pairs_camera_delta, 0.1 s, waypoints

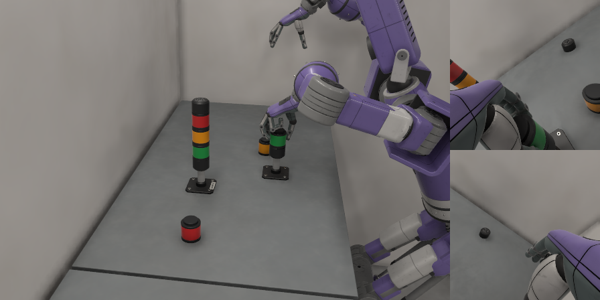R 234 -387 1738, -2 90 43, -99 -8 12, 96, tips 15 -12 123, 21 106 124, 4 106 125, -13 107 122. L 164 -44 1461, -2 90 43, 99 7 -12, 41, tips 17 -18 124, 25 -72 125, 7 -75 125, -10 -43 56. Base. Camera 718, 1 -90 -43

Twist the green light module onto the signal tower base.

R: position x=-1 y=+0 z=+0 | L: position x=-1 y=+2 z=+0 rotation rx=+0.0 ry=+5.7 rz=+2.8 grip=-14 thumb thumb_x=+1 thumb_y=-41 thumb_z=-16 index index_x=-3 index_y=+20 index_z=-6 middle middle_x=-1 middle_y=+21 middle_z=-7 ring ring_x=+0 ring_y=+1 ring_z=+1 | base forward=+0 left=+0 turn_left=+0.0
